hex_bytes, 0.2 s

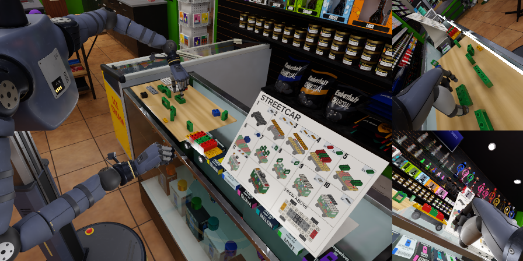R -77 601 696, 77 50 39, 45 -87 22, 0, tips 21 44 80, 18 47 124, 6 43 74, -10 40 66, -22 39 60. L -89 616 1202, 0 100 0, -49 0 87, 46, tips 15 -5 124, 15 -89 126, 6 -44 74, -10 -40 66, -22 -39 59. Base. Camera 674, 0 58 82, 100 0 0

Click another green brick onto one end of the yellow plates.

800800800800800800FFF8008008008008008008008008008008008008008008007BE7F88E68008008007E5800800800800800800800800800800800800800800800800800800
